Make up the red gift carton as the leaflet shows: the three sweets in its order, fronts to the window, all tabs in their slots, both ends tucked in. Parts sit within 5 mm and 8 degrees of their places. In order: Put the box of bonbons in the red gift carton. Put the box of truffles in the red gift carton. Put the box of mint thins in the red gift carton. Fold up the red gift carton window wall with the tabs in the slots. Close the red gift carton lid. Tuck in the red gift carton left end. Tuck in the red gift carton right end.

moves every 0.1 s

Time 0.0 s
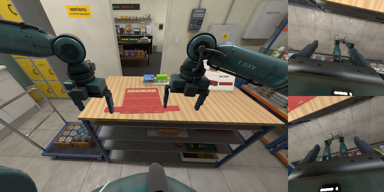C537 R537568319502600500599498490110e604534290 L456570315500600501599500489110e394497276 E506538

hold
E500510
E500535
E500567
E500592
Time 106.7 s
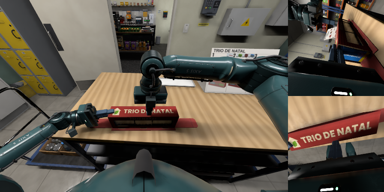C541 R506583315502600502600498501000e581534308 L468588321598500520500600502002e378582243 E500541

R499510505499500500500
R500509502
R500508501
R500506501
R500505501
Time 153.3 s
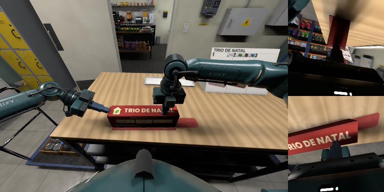C541 R523587318501600501600499502000e597534301 L461588322584554501499500600000e372551260 E500541

L502501501500500487500
L502501501500500487500
L502501501500500488500
L502501501500500491500
L502501501500500495500
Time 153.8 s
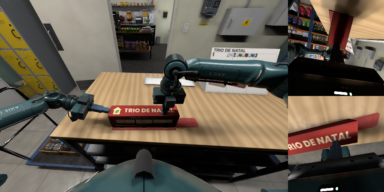C541 R523587318502600501600498502000e597534301 L462588322594533501499500600000e372555258 E500541

L502501501500500498500
hold
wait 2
L500500500
L499500500
L498500501
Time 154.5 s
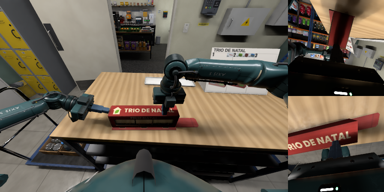C541 R523587318501600500600499502000e597533301 L462588322595533501499500600000e372556258 E500541

L496500501
L496500501
L496500500
L496500500
L495500501
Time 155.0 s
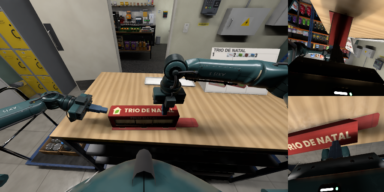C541 R523587318501600501600499502000e597534301 L460587322595533501499500600000e371555257 E500541

hold
L498500501
hold
hold
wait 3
L501502500500500499540
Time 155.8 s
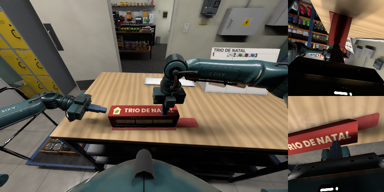C541 R523587318501600501600499502000e597534301 L459587322595533501499500600000e371555257 E500541

L501503500500500498540
L500504501500500496540
L500505501500500494540
L501505501500500494540
L501505500500500494535
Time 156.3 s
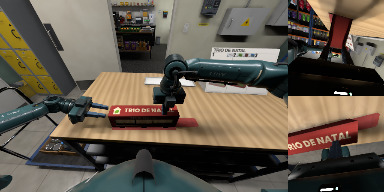C541 R523587318501600500600499502000e597533301 L459589322597525501499500600036e372557257 E500541

L501504500500500494500
L501505500500500493500
L501504501500500494500
L501504501500500494500
L502503501500500494500
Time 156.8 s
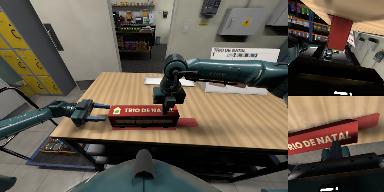C541 R523587318501600501600499502000e597533301 L460591322599513501499500600062e373561257 E500541

L503504501500500495500
L503503500500500496500
L503502500500500497500
L503501501500500498500
L503500501
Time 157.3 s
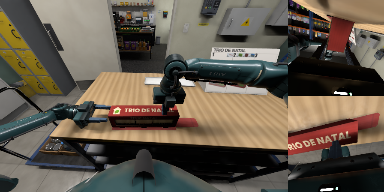C541 R523587318501600501600499502000e597533301 L461592322600507501499499600062e374564258 E500541

L503500501
L504500501
hold
L502500500
hold
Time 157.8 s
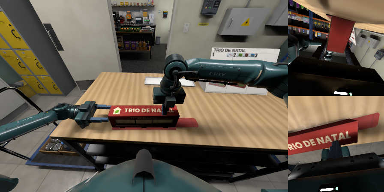C541 R523587318501600501600499502000e597534301 L463592322600507501499499600062e374564258 E500541

hold
L500501501
hold
L500501501500500500497
L500500501500500500496
hold
L501500501500500500497
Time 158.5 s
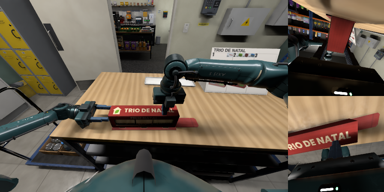C541 R523587318501600500600499502000e597534301 L463592322600507501499499600056e374564259 E500541

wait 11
L500501501
hold
hold
hold
hold
L499501501
L498501501
L497500501
L497500501
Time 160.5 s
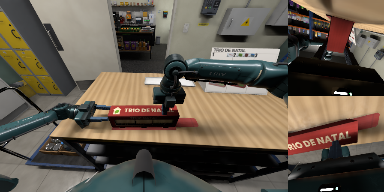C541 R523587318501600501600499502000e597533301 L462592322600507501499499600056e374564259 E500541

hold
hold
L500500500500500500497
hold
hold
L500501501499500500497
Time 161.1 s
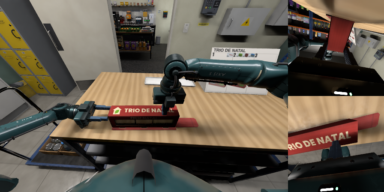C541 R523587318501600501600499502000e597533301 L462592322600507501499499600052e374564258 E500541

hold
L500500501500500500497
hold
hold
hold
R501504500500501500540
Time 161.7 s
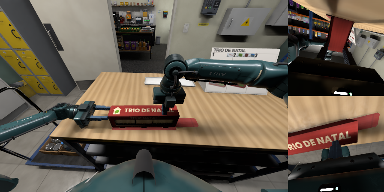C541 R523587318501600501600499502000e597533301 L462592322600507501499500600046e374564258 E500541

R501501500499501500540
R502497500499502500540 L500501500500500500505
R503492500499504501540
R503490499498506503540 L500500500500500500497
R503491498496509503540 L500500500
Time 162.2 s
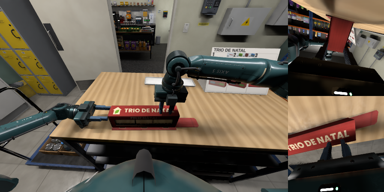C541 R524584318499600499600501496034e599533300 L461592322600507501499500600051e374564258 E500541

R506495499495513504540
R509497500495515505500
R512498500494516506500
R513498501494516506500
R515498501494516506500
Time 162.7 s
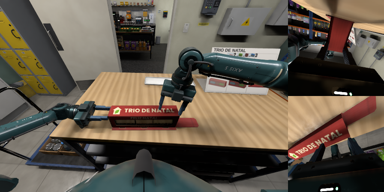C541 R529582318489599490595508469074e606535295 L461592322600507501499500600047e374564258 E500541

R517499502494516506500 L500500500500500500505
R519499503494516506500
R520499503494516506500e519501481
R520499503494516505500 L500500500500500500497
R519499503495516505500
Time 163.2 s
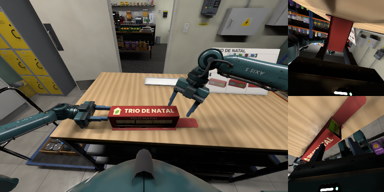C541 R539582319474595485580512442074e617537285 L461592322600507501499500600049e374564258 E500541

R519499502494515506500
R519499503494515506500
R520500503494516506500
R521503502494516505500
R523507503494516505500
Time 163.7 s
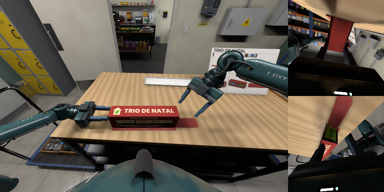C541 R550582321460590484559512420074e625540274 L461593322600507501499500600049e374564258 E500541

R524509503495516506500
R524512503495516506500
R523514503494516506500
R520517503494516505500
R518519502494516505500
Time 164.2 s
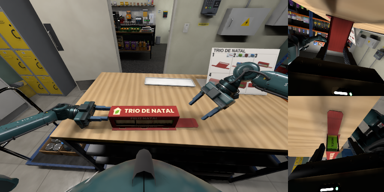C541 R561588322448584488534509406074e631543263 L461593322600507501499500600049e374564258 E500541

R513523502494516506500
R509527502494515506500
R505529501495513505500
R503527501497510503500
R502519501498507502500
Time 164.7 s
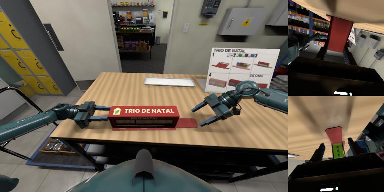C541 R567602323437578496507500400074e633546257 L461593322600507501499500600049e374564258 E500541

R501512501499504501500
R500506500499502501500
hold
hold
R500501500500500500493
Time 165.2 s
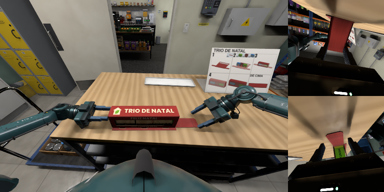C541 R567606323436577498502499400074e633547256 L461593322600507501499500600049e374564258 E500541

R500502500
R500503500500500500494
R500504500
R500506500
R499507500
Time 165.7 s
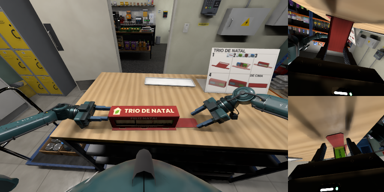C541 R567607323436577497502499400065e633548257 L461593322600507501499500600049e374564258 E500541

R499508500
R500508500
R500507500
R499505500
R499503500
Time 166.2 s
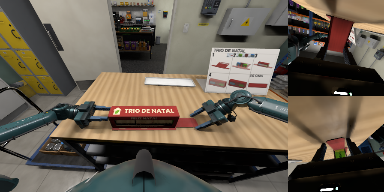C541 R567611323436577498502499400065e632549257 L461593322600507501499500600049e374564258 E500541

hold
R500503500
hold
hold
R500503500500500499493
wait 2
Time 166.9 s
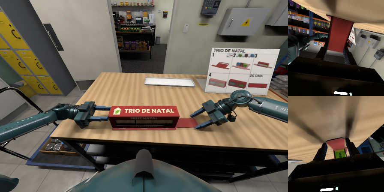C541 R567611323436577498502499400059e632549258 L462593322600507501499500600049e374564258 E500541

R499503501500500500493
hold
R499503501500500500493
hold
R499503501500500500493
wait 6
R499503500500500498500
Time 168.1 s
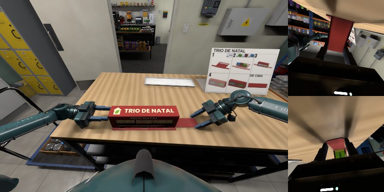C541 R567611323436577498502499400055e632549258 L462593322600507501499500600049e374564258 E500541

R499503500500500497500
R499502500500500494500
R499502500500500492500
R499502500500500489500e498494508
R499501500500500486500
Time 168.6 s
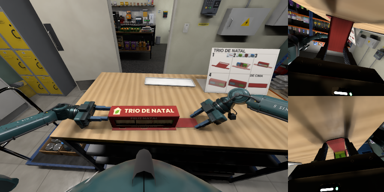C541 R567611323444583498502499400055e632547259 L462593322600507501499500600049e374564258 E500541

R499501500500500485500
R499501500500500485500
R499500500500500485500
R499500500500499485500
R499500500500499485500
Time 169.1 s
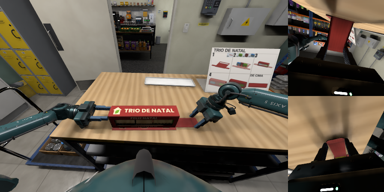C541 R566610323468595498501499400055e629545266 L462592322600507501499500600049e374564258 E500541

R499499500500499485500
R499499500500499485500
R498498500500499485500
R498498500500499486500
R498498500500499486500
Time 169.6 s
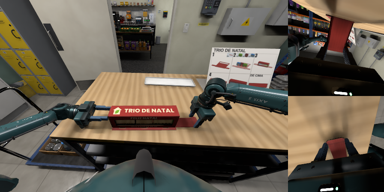C541 R566609323499600498501498400055e624543276 L461592322600507501499500600049e374564258 E500541

R498497500500500486500
R498495500500500486500
R498493500500500487500
R497490500500499487500
R496489500500499489500
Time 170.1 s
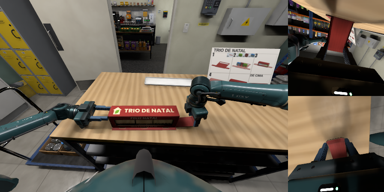C541 R565606323525597499501499400055e616541286 L461592322600507501499500600049e374564258 E500541

R496488500500500492500
R495487500500500495500
R493486500500500496500
R492486500
R491487500e494491505
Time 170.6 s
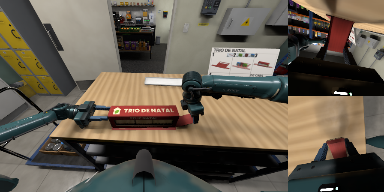C541 R563600323535594499500499400055e611538292 L461592322600507501499500600049e374564258 E500541

R492489500
R493492500
R494495500
R496497500
hold
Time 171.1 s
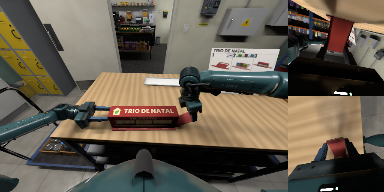C541 R559596323535594499500499400055e609536293 L461593322600507501499500600049e374564258 E500541

R499500500
hold
hold
R499501500500500500514
R499501500500500500509
hold
